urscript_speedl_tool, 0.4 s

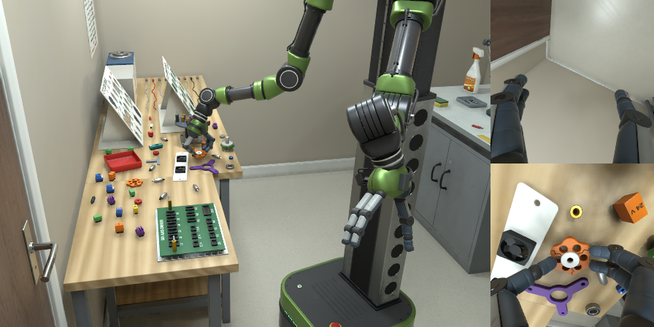R -185 835 1829, 2 100 2, 75 -3 66, 42, tips 0 -29 129, 12 30 131, -12 30 131. L 264 530 763, -15 88 -46, 87 33 35, 126, tips 0 75 145, 12 -74 147, -12 -74 147. Base. Camera 1654, 0 43 90, 100 -1 0

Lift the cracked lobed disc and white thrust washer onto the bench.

speedl(in_tool([0.003, 0.002, 0.000, 0.00, 0.00, 0.00]), a=5) # right
rq_move(200) # right
set_thumb([0.000, 0.000, 0.000]) # right
set_index([0.000, 0.000, 0.000]) # right
set_middle([0.000, 0.000, 0.000]) # right
speedl(in_tool([0.000, 0.000, 0.000, 0.00, 0.00, 0.00]), a=5) # left
rq_move(0) # left
set_thumb([0.000, 0.000, 0.000]) # left
set_index([0.000, 0.000, 0.000]) # left
set_middle([0.000, 0.000, 0.000]) # left
set_base([0.000, 0.000, 0.000])
